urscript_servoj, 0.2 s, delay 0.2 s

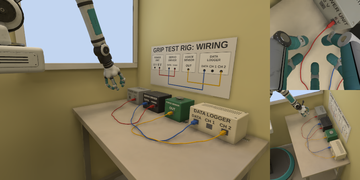R joints -15 35 122 0 -7 108, 596 147 155, 49 13 -86, -1 -99 -16, 50, tips 0 -33 147, 32 -10 147, 19 26 147, -20 27 147, -31 -10 147. Torso joints 794. Camera 100 -670 315, 61 77 -20, 79 -62 1
servoj([-0.2669, 0.6041, 2.1333, 0.0072, -0.1245, 1.8838])
rq_move(174)
set_thumb([0.000, -0.033, 0.147])
set_index([0.032, -0.010, 0.147])
set_middle([0.019, 0.026, 0.147])
set_ring([-0.020, 0.027, 0.147])
set_little([-0.031, -0.010, 0.147])
set_torso([0.794])

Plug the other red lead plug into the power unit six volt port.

halt
